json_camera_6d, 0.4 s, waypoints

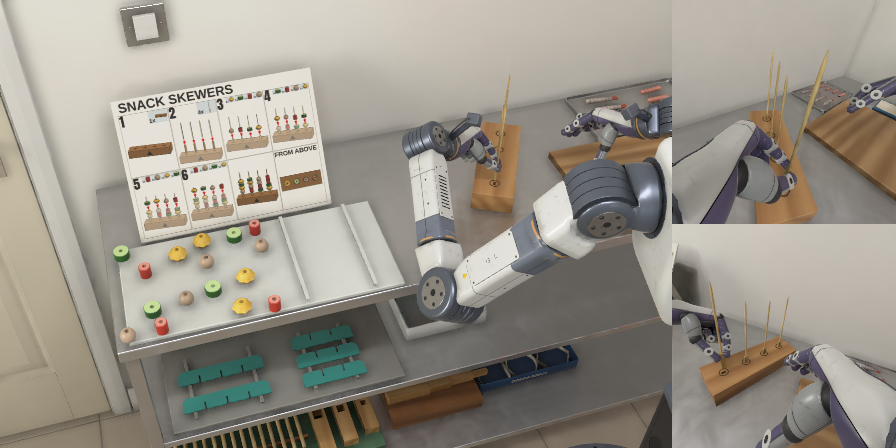R 511 -154 1747, -47 65 59, -30 -75 59, 96, tips 15 -12 123, 21 106 124, 4 106 125, -13 107 122, -28 104 102. L 342 -130 1796, 71 57 41, -16 71 -69, 0, tips 15 -37 124, 16 -58 126, 7 -45 62, -10 -42 56, -22 -42 51. Base. Camera 1261, -1 -72 -69
{"right": {"position": [0.511, -0.154, 1.747], "rotation": [-0.828, -0.095, -0.552, -0.305, -0.751, 0.586], "gripper": 0.096, "thumb": [0.015, -0.012, 0.123], "index": [0.021, 0.106, 0.124], "middle": [0.004, 0.106, 0.125], "ring": [-0.013, 0.107, 0.122], "little": [-0.028, 0.104, 0.102]}, "left": {"position": [0.342, -0.130, 1.796], "rotation": [0.684, -0.423, -0.594, -0.162, 0.706, -0.690], "gripper": 0.000, "thumb": [0.015, -0.037, 0.124], "index": [0.016, -0.058, 0.126], "middle": [0.007, -0.045, 0.062], "ring": [-0.010, -0.042, 0.056], "little": [-0.022, -0.042, 0.051]}, "base": [0.000, 0.000, 0.000]}

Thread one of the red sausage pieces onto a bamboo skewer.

{"right": {"position": [0.511, -0.153, 1.747], "rotation": [-0.828, -0.095, -0.552, -0.305, -0.751, 0.586], "gripper": 0.096, "thumb": [0.015, -0.012, 0.123], "index": [0.021, 0.106, 0.124], "middle": [0.004, 0.106, 0.125], "ring": [-0.013, 0.107, 0.122], "little": [-0.028, 0.104, 0.102]}, "left": {"position": [0.342, -0.126, 1.798], "rotation": [0.687, -0.424, -0.590, -0.160, 0.704, -0.692], "gripper": 0.001, "thumb": [0.017, -0.046, 0.122], "index": [0.018, -0.048, 0.123], "middle": [0.006, -0.044, 0.063], "ring": [-0.010, -0.041, 0.057], "little": [-0.021, -0.042, 0.050]}, "base": [0.000, 0.001, 0.000]}
